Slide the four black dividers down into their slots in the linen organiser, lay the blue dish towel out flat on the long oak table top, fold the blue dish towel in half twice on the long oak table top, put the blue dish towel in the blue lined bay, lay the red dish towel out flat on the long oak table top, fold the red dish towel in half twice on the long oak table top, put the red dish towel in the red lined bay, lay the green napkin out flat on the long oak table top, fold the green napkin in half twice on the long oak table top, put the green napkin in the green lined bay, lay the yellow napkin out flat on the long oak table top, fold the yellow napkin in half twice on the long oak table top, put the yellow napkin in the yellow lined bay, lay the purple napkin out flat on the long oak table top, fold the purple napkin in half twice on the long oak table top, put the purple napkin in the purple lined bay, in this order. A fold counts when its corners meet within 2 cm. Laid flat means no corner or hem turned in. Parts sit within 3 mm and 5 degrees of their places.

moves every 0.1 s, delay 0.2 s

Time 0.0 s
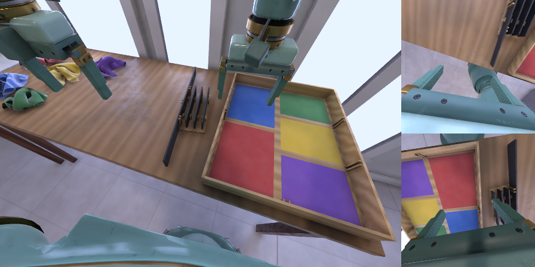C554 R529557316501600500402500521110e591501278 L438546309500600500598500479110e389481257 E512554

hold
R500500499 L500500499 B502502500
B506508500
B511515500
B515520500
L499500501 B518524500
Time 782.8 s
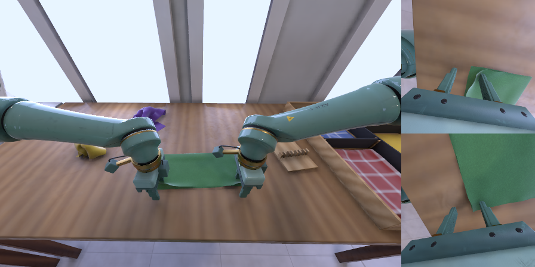C542 R534606301500600495500505600052e597517289 L469605299500600495500505600052e401529289 E500542

R500503495 L500503494
L500502498
hold
L500500499
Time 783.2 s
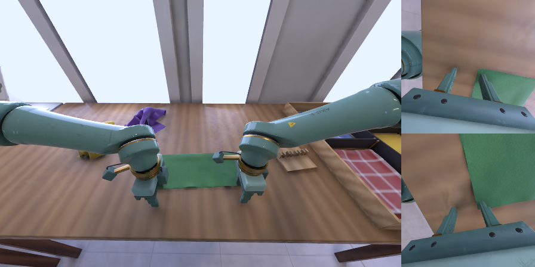C542 R534607298500600495500505600052e597518290 L468607295500600495500505600052e401530289 E500542

hold
hold
hold
R500496499 L500496500
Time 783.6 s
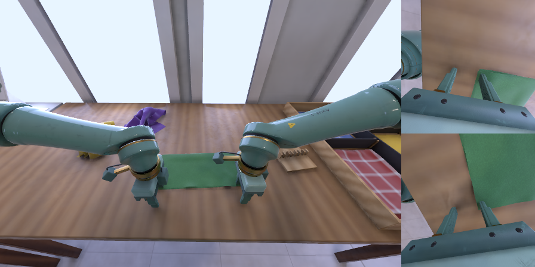C542 R534608298500600495500505600052e597518289 L468607295500600495500505600052e400530289 E500542

R500491499 L500491500
R500484501 L500484502
R500478504 L500479504
R499477510501500500500 L501477509501500500500
R499479515503500500500 L502478515502500500500
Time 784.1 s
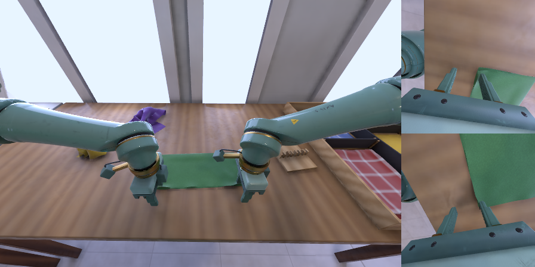C542 R534604298500600495500505600052e598516288 L468604296500600495500505600052e400528288 E500542

R499480516503500500500 L502479517503500500500
R499481516502500500500 L501479516503500500500
R499486512502500500500 L501484512
R499491508 L501491508501500500500
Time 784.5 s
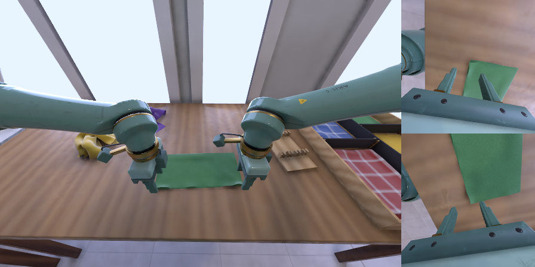C542 R534594304500600498500502600052e598511286 L469594301500600498500502600052e400522287 E500542

R500496503 L500496504
L500498501
hold
hold
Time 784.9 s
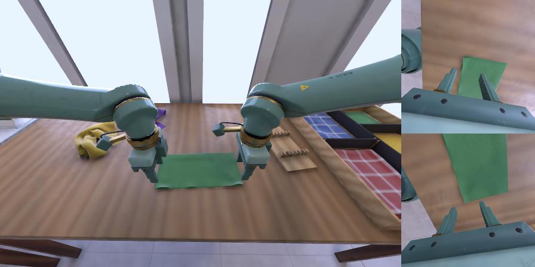C542 R534590308500600499500501600052e598509285 L469590305500600499500501600052e401520287 E500542

R500499500
B500509500
B499523500
B499533499
B499535500
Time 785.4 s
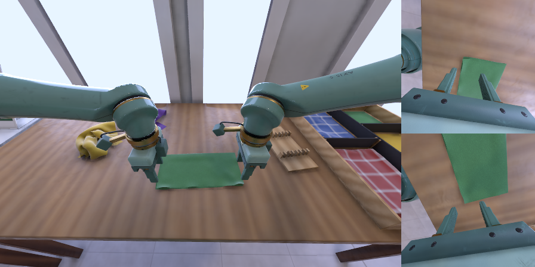C542 R533590308500600499500501600052e598509286 L469589306500600500500500600052e401520287 E500542

B500528500
B500515499
hold
hold
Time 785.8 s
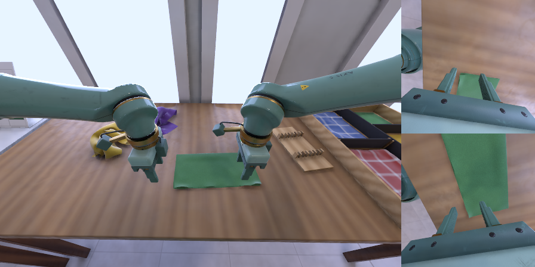C542 R534590308501600499500501600052e599509286 L470590306501600500500500600052e403520287 E500542

hold
hold
R501499502500503500494 L503499499500502500494
R502499506500506500500 L507498498500505500500
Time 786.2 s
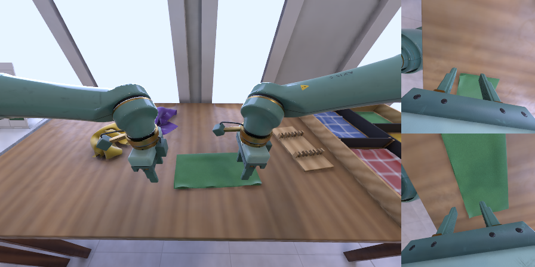C542 R534590308500600499500501600052e598509285 L469589306500600500500500600052e401520287 E500542

R503500512500510500500 L511499498500510500500
R504500516500515499500 L514500497500514500500
R505500517500518499500 L517500497500516500500
R506500518500518499500 L518499498501516500500
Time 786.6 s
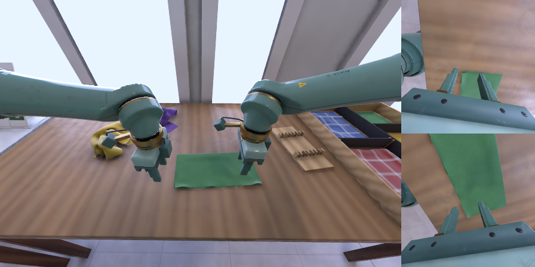C542 R535590312500600499512501599046e598510286 L473589305500600500511500599046e403519288 E500542

R505501519500518499500 L518499498501516500500
R505501519500518499500 L518499498500517500500
R505501519500518499500 L518498498500517500500
R505501519500518500500 L519498498500516500500
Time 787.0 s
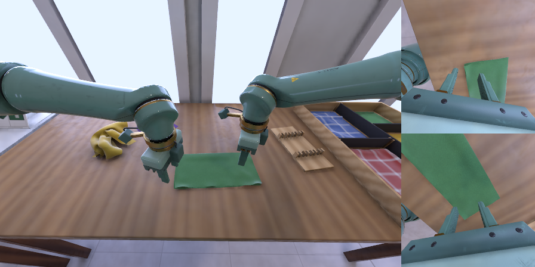C542 R537591320501600498539501592046e596511287 L481589304500600500535500594046e410518291 E500542

R505501519500519500500 L519498497500516500500
R505500518500519499500 L519499497501517500500
R504500518500518499500 L519500498501517500500
R504501517501517499500 L519500498500516500500
